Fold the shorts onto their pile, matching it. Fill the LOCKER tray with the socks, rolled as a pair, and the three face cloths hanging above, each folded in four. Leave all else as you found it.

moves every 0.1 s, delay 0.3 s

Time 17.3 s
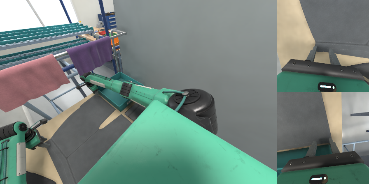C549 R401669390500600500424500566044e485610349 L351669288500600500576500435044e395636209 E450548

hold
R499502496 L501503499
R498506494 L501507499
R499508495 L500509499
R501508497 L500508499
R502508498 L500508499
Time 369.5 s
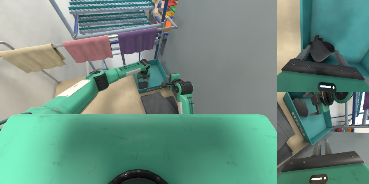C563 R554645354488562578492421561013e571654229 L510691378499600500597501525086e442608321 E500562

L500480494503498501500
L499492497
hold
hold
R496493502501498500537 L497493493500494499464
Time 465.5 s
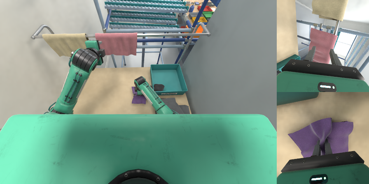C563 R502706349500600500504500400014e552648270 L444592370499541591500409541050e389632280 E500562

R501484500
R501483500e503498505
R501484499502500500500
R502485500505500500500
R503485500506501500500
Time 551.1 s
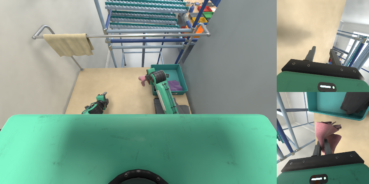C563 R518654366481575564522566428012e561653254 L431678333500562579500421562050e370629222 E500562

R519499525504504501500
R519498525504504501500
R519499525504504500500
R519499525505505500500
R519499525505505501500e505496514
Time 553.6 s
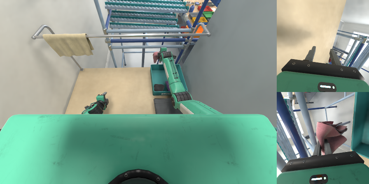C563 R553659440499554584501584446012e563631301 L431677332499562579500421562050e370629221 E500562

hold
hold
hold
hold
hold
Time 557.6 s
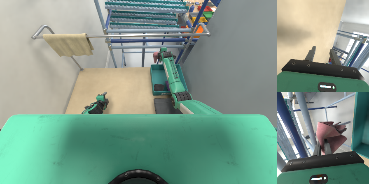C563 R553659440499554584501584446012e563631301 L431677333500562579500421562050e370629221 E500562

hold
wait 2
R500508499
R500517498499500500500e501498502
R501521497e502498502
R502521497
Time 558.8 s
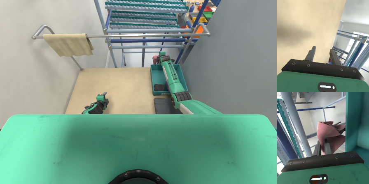C563 R553670439499555584501584445012e563631301 L431678333500562579500421562050e370629221 E500562

R501508484499500500500
R501508484
R501508484499500500500
R501507484498500500500
R501505483497500500500
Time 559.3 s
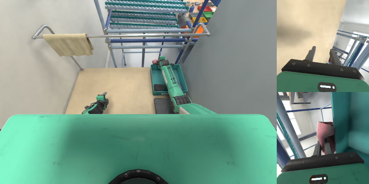C563 R553677433499556583501583444012e563635295 L431677333500562579500421562050e370629221 E500562

R501504482497500501500
R501503483497500500500e505507489
R501502488498500500500e505503494
Re502500500
hold
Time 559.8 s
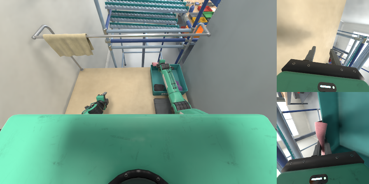C563 R553681425499560580500580440012e564640288 L431678333500562579500421562050e370629221 E500562

hold
hold
hold
hold
hold
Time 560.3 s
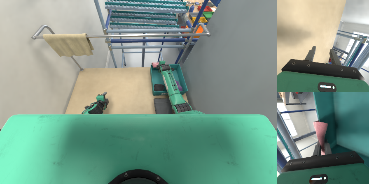C563 R553682422499561579500579439012e565641286 L431678333500562579500421562050e370629221 E500562

hold
hold
hold
hold
hold
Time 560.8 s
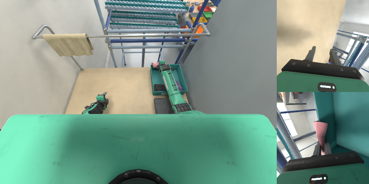C563 R553682422499561579500579439012e565641286 L431678333500562579500421562050e370629221 E500562

hold
hold
R501499499
hold
hold
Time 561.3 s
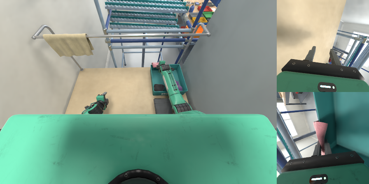C563 R553682422499561579501579439012e565641286 L431678333500562579500421562050e370629221 E500562

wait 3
R501503492496500500500
R501507486493500500500
R501508483492500500500
R501508484491500500500
R501510485491500500500
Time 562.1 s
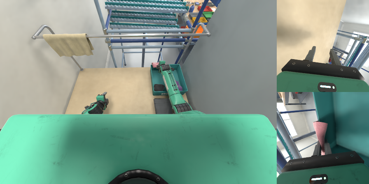C563 R554682421499563578501578437012e565641286 L431678333500562579500421562050e370629221 E500562

R501511486491500500504
R502511487490500500500
R502510487490500500500
R501510487491500500500
R500509487492500499500
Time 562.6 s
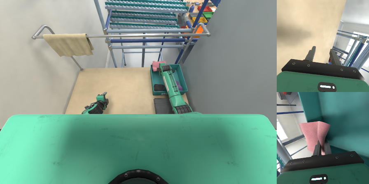C563 R554688413499574567500567426011e566643284 L431678333500562579500421562050e370629221 E500562

R500505492495500500500
R501501497498500500500
hold
hold
hold
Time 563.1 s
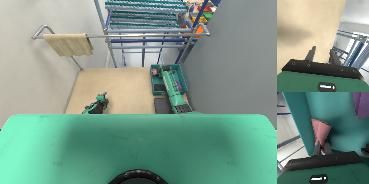C563 R554693407499583555501555417011e565642284 L431678333500562579500421562050e370629221 E500562

R500503496497500500500
R500506493493500500500
R501507491492500500500
R501507491492500500500
R501508491492500500500
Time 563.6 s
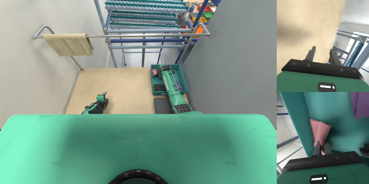C563 R554694407500585553501553415011e565642285 L431678333500562579500421562050e370629221 E500562

R501507491492500500500
R501508490491500500500
R501510489490500500500
R501510489489500500500
R501508489490500500500
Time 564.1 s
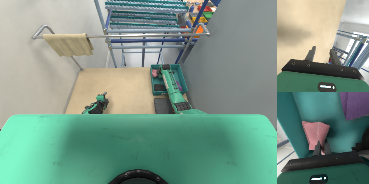C563 R554699402500591540501540409011e565640288 L431678333500562579500421562050e370629221 E500562

R501504493494500500500
hold
hold
R500499495497499500500
R501499492495499500500
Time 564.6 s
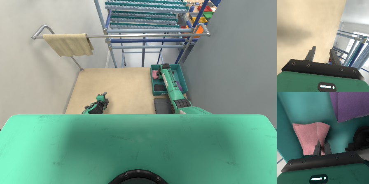C563 R554703398500597525501525403011e564638292 L431678333500562579500421562050e370629221 E500562

R501499491495500500500
R501499491496500500500
R501499494497500500500
R501499497
hold
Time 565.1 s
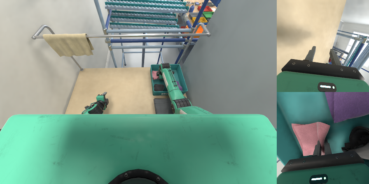C563 R554703395499598519501519402011e564637292 L431678333500562579500421562050e370629221 E500562

hold
hold
R500499498500500500535
R500498498
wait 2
R501499499
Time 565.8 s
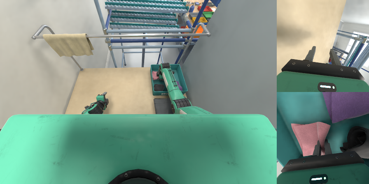C563 R554703394500598517501517402022e564637292 L431678333500562579500421562050e370629221 E500562

Re504499501
hold
hold
hold
hold
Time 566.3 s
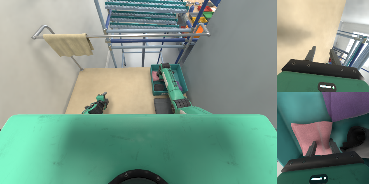C563 R554703394500599517501517401046e564638292 L431678333500562579500421562050e370629221 E500562

R500492498
R500484497
R501480497
R501480496501500500500
R501478497502500500500
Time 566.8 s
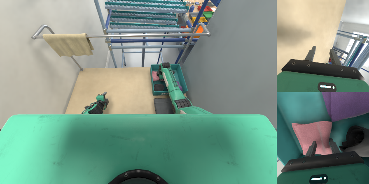C563 R554701393500599517501517402046e565638292 L431677333500562579500421562050e370629221 E500562

R501476497503500500500
R501475498504500500500
R500475497504500500500
R500475497503500500500
R501476498503500500500
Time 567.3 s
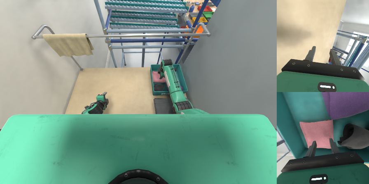C563 R554690392500598520501520402046e566640289 L431677333500562579500421562050e370629221 E500562

R501485498
hold
hold
hold
R513498494501500500540
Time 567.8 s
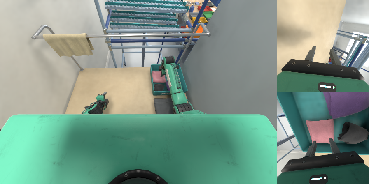C563 R554679392500597526501526403046e567641286 L431677333500562579500421562050e370629221 E500562

R526496488501500500540
R532497486500500500540e521503489
R530497487500500501521e520502490
R530498486e518503489
R529497486e517503489
R527499485
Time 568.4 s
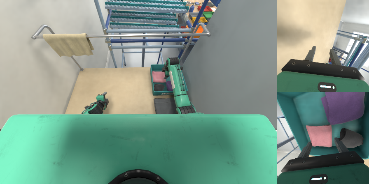C563 R563678388500596526501526404086e572643282 L431677333500562579500421562050e370629221 E500562

R525501483499500500500
R524502482
R524501483
R523502482499500500500
R521502484
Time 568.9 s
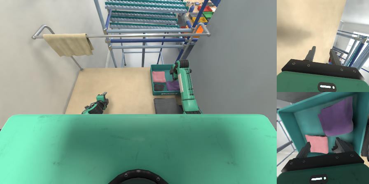C563 R577678380499597526501526403090e581645275 L431677333500562579500421562050e370629221 E500562

R513501490
R505499496
hold
hold
R499510500496500499460
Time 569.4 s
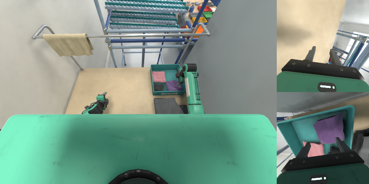C563 R588679372499597525501525403090e587646268 L431677333499562579500421562050e369629221 E500562

R498520500493500499460
R498524501493500500468
R499524502493500500500
R498524501492500500500
R497523502493500500500
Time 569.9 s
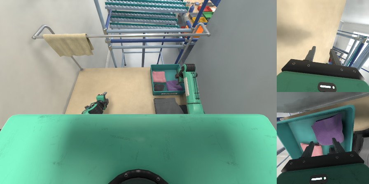C563 R588683372500598519501519402054e586645270 L431677333499562579500421562050e370629222 E500562

R498521501494500500500
R500519501495500500500
R501518500496500500500
R501517500496500500500
R500510499
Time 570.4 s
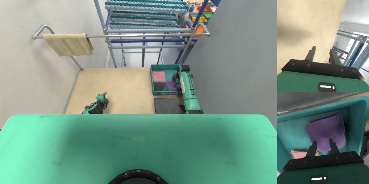C563 R587696374500600506501506400044e583643277 L431677333499562579500421562050e370629221 E500562

hold
R500499499
hold
hold
R501502499
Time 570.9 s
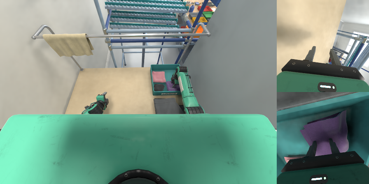C563 R587703374500600500501500400044e582641281 L431677333499562579500421562050e370629221 E500562

R501503499
R500504499
R500504499
R501505499
R501505499
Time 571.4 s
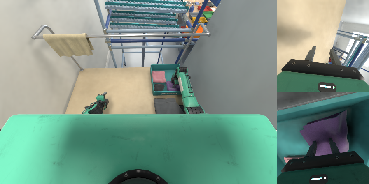C563 R587704374500600500501500400044e582641281 L431677333499562579500421562050e370629221 E500562

hold
R501504499
hold
hold
R501503500
R502502501
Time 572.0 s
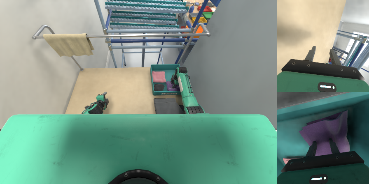C563 R587705375499600500501500400043e582641282 L431678333500562579500421562050e370629222 E500562

R504502502
R505502504
R506502505
R506502505
R504502506
R502502507
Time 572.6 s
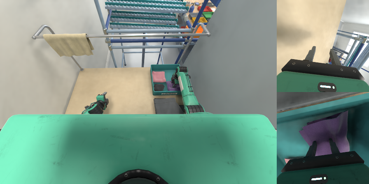C563 R588705376499600500501500400044e582640283 L431677333500562579500421562050e370629222 E500562

R501502507
R501502507
R501503507
R500502507
R500502507
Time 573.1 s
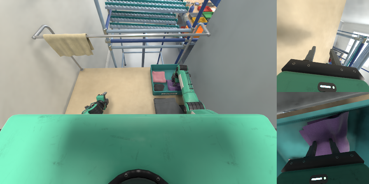C563 R590705380499600500501500400044e582638288 L431677333500562579500421562050e370629222 E500562

R500503507
hold
R500502501
hold
hold
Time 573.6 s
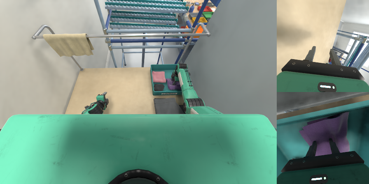C563 R590705384500600500501500400044e582635292 L431677333500562579500421562050e370629222 E500562

R501502503
R501502508
R500502511
R500502511
R500502510
R500502510
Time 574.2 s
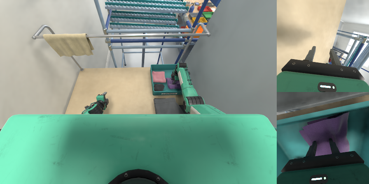C563 R590705386500600500501500400044e581633295 L431677333500562579500421562050e370629222 E500562

R500502510
R500502509
R500502506
hold
hold
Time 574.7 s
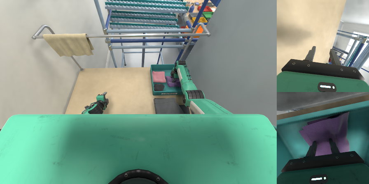C563 R590705393500600500501500400044e580627302 L431677333500562579500421562050e370629222 E500562

hold
R500491497503500500519
R500480495506500500500
R501479490506500500500e510520474
R501483487505500500500e510516475
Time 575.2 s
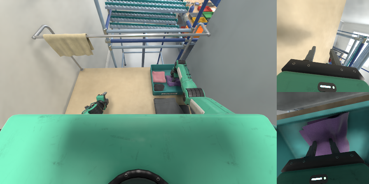C563 R590705394500600501501501400044e579625305 L431677333500562579500421562050e370629221 E500562

R501486485505500500500
R501487485505500501500
R501491481504500501500
R502496476503500500500
R501499474503500500500
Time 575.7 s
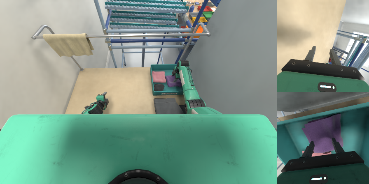C563 R589696388500599511501511401063e583635290 L431677333499562579500421562050e369629221 E500562

R501498475503500500500
R501499484502500500500
hold
hold
hold
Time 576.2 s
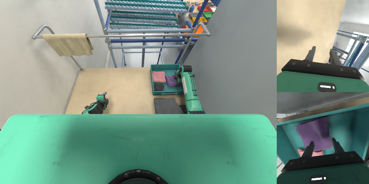C563 R590694376500598517501517402063e586643275 L431677333500562579500421562050e370629221 E500562

R500508497499500500500
R501517495
R502522495498500500500
R502520496498500500500
R501512498
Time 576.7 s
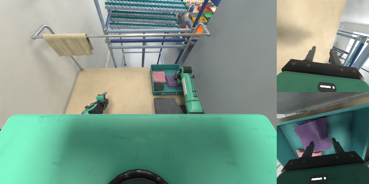C563 R590696376500599517501517401063e586644273 L431677333500562579500421562050e370629221 E500562

hold
hold
hold
R500502499
R500504499
R500505499
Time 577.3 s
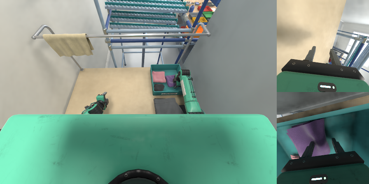C563 R591703375500599515501515401063e585644273 L431677333499562579500421562050e370629221 E500562

R500505499
R500505499
R500504499
hold
hold
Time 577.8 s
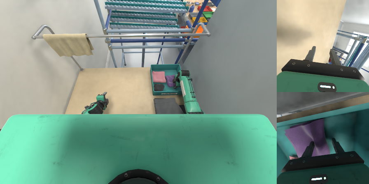C563 R591706375500599515501515401063e585644274 L431677333499562579500421562050e370629221 E500562

hold
R500501502501500500487
R500501504502500500500
R500500503
hold
hold
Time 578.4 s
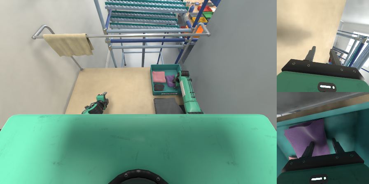C563 R591707375500599516501516401054e584644274 L431677333499562579500421562050e370629221 E500562

R501501499
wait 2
R501500502502500500490
R501500504504500500500
R500501502503500500497
hold
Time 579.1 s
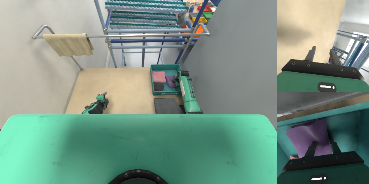C563 R591707376500599517501517401049e584644274 L431677333500562579500421562050e370629222 E500562

hold
hold
hold
R500501501502500501490
R500501503504500501490
R501501502503500500500
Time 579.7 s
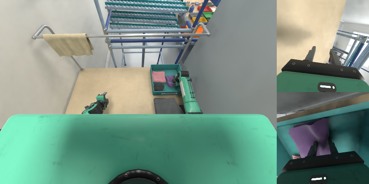C563 R591707378500598521501521402037e584645273 L431677333500562579500421562050e370629221 E500562

hold
hold
hold
R500500502504500500490
R500500503507500500490
R501501501506500500500
